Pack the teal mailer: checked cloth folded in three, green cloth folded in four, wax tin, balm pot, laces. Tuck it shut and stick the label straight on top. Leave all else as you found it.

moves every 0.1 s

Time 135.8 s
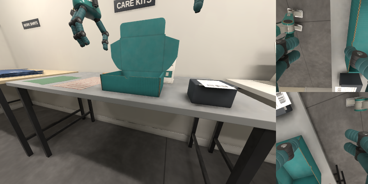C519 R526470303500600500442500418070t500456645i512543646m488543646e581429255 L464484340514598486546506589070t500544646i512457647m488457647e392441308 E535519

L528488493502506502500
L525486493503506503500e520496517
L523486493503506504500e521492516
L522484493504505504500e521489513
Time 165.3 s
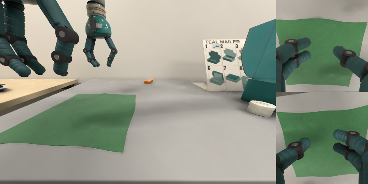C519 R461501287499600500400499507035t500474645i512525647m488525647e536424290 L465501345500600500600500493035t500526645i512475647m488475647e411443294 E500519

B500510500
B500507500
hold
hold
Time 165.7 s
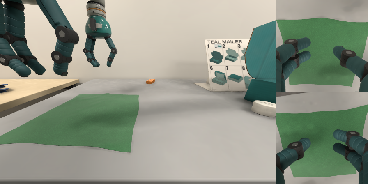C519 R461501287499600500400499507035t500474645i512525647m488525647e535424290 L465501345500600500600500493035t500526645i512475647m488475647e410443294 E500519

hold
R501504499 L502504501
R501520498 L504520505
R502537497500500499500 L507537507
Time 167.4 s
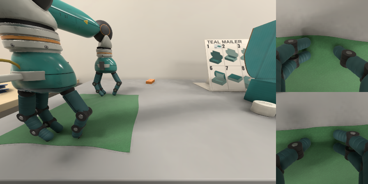C519 R462533286500600500400500507035t500473645i512525646m488525647e529442295 L467533347500600500600500494034t500526645i512475646m488475646e412459298 E500519

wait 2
Rt500505500i500496500m500495500 Lt500496500i500504500m500505500
hold
R500503500i500496500 L500503500t500496500i500505500
Rt500504500i500496500m500495500 Lt500496500i500504500m500505500
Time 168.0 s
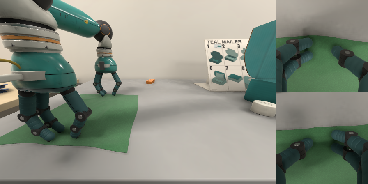C519 R462533286500600500400500507027t500477645i512522646m488521646e529442295 L468533347500600500600500494028t500523645i512478646m488479646e412459298 E500519

Rt500504500i500496500m500495500 Lt500495500i500504500m500504500
Rt500504500i500496500m500495500 Li500504500m500504500
Rt500504500i500496500m500495500 Lt500495500i500504500m500504500
Rt500504500i500496500m500495500 Lt500495500i500504500m500504500
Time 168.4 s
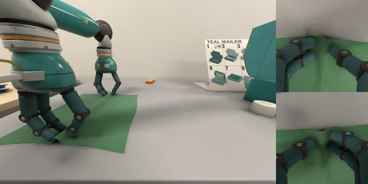C519 R462533286500600500400500507020t500481645i512518646m488517646e529442295 L468533347500600500600500494021t500520645i512482646m488482646e412459298 E500519

Rm500496500 L499504500t500495500i500504500m500504500
Rt500504500i500496500m500496500 Lt500495500i500504500m500504500
Ri500497501m500496501 Lt500495500i500504500m500504500
Rt500503501i500497501m500496501 Lt500495500i500504501m500504501
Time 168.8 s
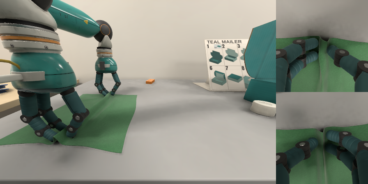C519 R462533286500600500400500507010t500486645i512514646m488512646e529442295 L468533347501600500600499493012t500516646i512487646m488487646e412460298 E500519

Rt500503501i500496501m500495501 Lt500495500i500504501m500504501
Rt500504500i500496500m500495500 Lt500494500i500504500m500505500
Rt500505500i500495500m500494500 L498503500t500494500i500505500m500505500
Rt500505500i500495500m500494500 L499504500t500494500i500505500m500506500
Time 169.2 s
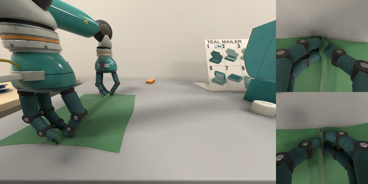C519 R462533286500600500400500507001t500490645i512509646m488506647e529442295 L468533347501600500600499494005t500512646i512491647m488490647e412459298 E500519

Rt500504500i500496500m500495500 Lt500493499i500505500m500507499
R501503500i500495500m500495500 L498504500t500498499i500506500m500502499
Rt500500499i500494499m500498499 Li500506499
L499504500t500491496i500504498m500508497
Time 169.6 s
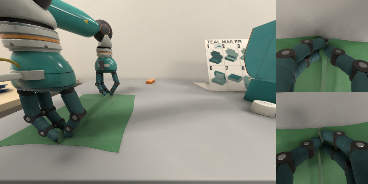C519 R462533286499600500400499507000t500490646i512506647m488504648e529442295 L468532347500600500600500493001t500512647i512497647m488490648e412459298 E500519

R501503500t500503499i500498499m500497499 L499503500t500482492i500509495m500515494
Rt500513495i500492496m500490495 Lt500474486i500515491m500521490
Rt500521490i500486493m500483492 L499503500t500473485i500517490m500522489
R501503500t500526486i500481490m500479489 Lt500476486
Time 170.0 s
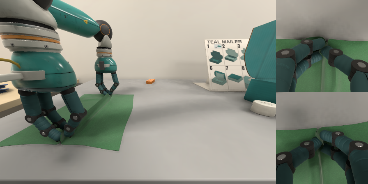C519 R462533286500600500400500507000t500491646i512505647m488504647e529442295 L468533347500600500600500493000t500507645i512496646m488494646e412459298 E500519

L500503501i500517491
Rt500524486
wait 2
R501493499 L500493500
R501483500 L500483499
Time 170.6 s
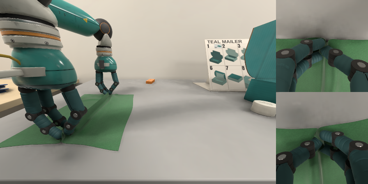C519 R462530286500600500400500507000t500492645i512504646m488502647e530441295 L468531346500600500600500493000t500507645i512496646m488495646e412459298 E500519

R500476500 L500475500501500500500
R500473499 L499473500
R500468500e506483496 L500468500
R500464500e505480494 L500464500m500517491
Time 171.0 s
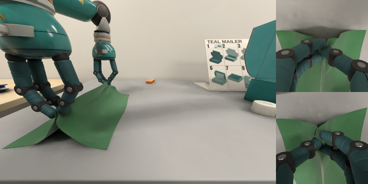C519 R462518286500600500400500507000t500492645i512504646m488502647e532435294 L467518346500600500600500493000t500507645i512496646m488496646e411453297 E500519

R500462499e505481494 L500461500
R500463499e504483494 L500461501
R500463499499499500500e505482493 L500461501
R500465500 L500464501
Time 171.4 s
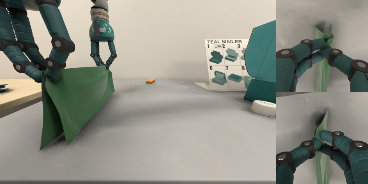C519 R462503286500600500400500507000t500492645i512504646m488502647e535427291 L467504346500600500600500493000t500507645i512496646m488496646e411446296 E500519

R500478499 L500477500
L500492500
hold
L500499501
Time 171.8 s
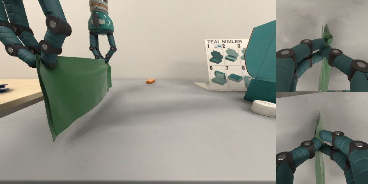C519 R462498286500600499400500506000t500492645i512504646m488502647e536424290 L467498346500600500600500493000t500507645i512496646m488496646e412443295 E500519

L500499501
hold
hold
R501502500 L502502501
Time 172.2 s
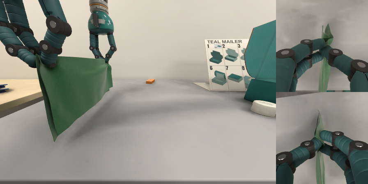C519 R462498286500600500400500506000t500492645i512504646m488502647e536424290 L468498346500600500600500493000t500507645i512496646m488496646e412443295 E500519

R512511499500501500500 L513510500
R524521499 L525519500
R531526498 L532524499
R531526498 L531525499
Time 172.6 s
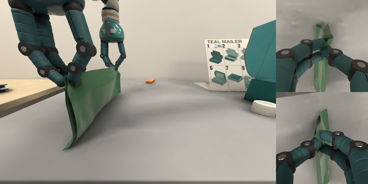C519 R472506286500600500400500507000t500492645i512504646m488502647e543426293 L478506346500600500600500493000t500507645i512496646m488496646e418446298 E500519

R530526497500500499500e522504506 L530526499
R530526497e519503504 L530526499
R531527497 L530525499
R531527497500500500500 L530526499
